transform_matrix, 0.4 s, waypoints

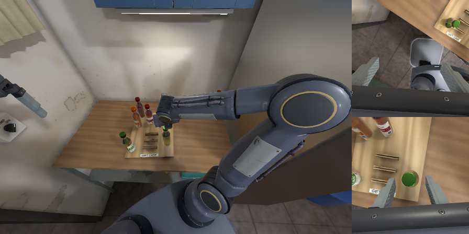R 409 -146 228, 42 -7 -90, -17 -99 0, 53. L 403 269 474, 0 0 -100, 0 -100 0, 110. Base. Head -25 48. Camera 43 -33 707, 61 -28 -74, -42 -91 0
right matrix: 0.892 -0.165 0.421 0.409 -0.149 -0.986 -0.072 -0.146 0.427 0.002 -0.904 0.228; gripper: 0.053
left matrix: 1.000 0.000 -0.001 0.403 0.000 -1.000 0.000 0.269 -0.001 0.000 -1.000 0.474; gripper: 0.110
base: 0.000 0.000 0.000
head: -0.436 0.839

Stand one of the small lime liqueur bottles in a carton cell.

right matrix: 0.896 -0.154 0.416 0.420 -0.141 -0.988 -0.062 -0.142 0.420 -0.003 -0.907 0.176
left matrix: 1.000 0.000 0.000 0.403 0.000 -1.000 -0.001 0.269 0.000 0.001 -1.000 0.474
